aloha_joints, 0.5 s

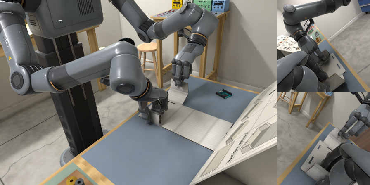R joints 28 17 -19 90 59 -91 -57, 552 -74 18, 0 1 -100, -2 100 1, 19, tips 16 27 124, 25 62 124, 6 64 124, -13 40 66. L joints 26 21 -13 97 70 -91 -55, 549 89 65, 1 -17 -99, -1 99 -17, 0, tips 17 -38 123, 24 -52 126, 6 -53 124, -14 -43 56. Torso joints 690. Base. Camera 884 -459 418, -60 61 -52, 74 66 -8
[0.454, 0.362, -0.223, 1.690, 1.217, -1.582, -0.965, 0.00, 0.017, -0.038, 0.123, 0.024, -0.052, 0.126, 0.006, -0.053, 0.124, -0.014, -0.043, 0.056, 0.491, 0.293, -0.326, 1.579, 1.035, -1.584, -0.994, 0.20, 0.016, 0.027, 0.124, 0.025, 0.062, 0.124, 0.006, 0.064, 0.124, -0.013, 0.040, 0.066, 0.690, 0.000, 0.000, 0.000]

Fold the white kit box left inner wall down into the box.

[0.461, 0.361, -0.222, 1.675, 1.221, -1.584, -0.967, 0.18, 0.017, -0.026, 0.123, 0.025, -0.068, 0.124, 0.006, -0.065, 0.124, -0.014, -0.041, 0.060, 0.489, 0.293, -0.333, 1.569, 1.028, -1.578, -0.997, 0.21, 0.016, 0.028, 0.124, 0.025, 0.065, 0.125, 0.006, 0.065, 0.125, -0.013, 0.040, 0.065, 0.690, 0.000, 0.000, 0.000]
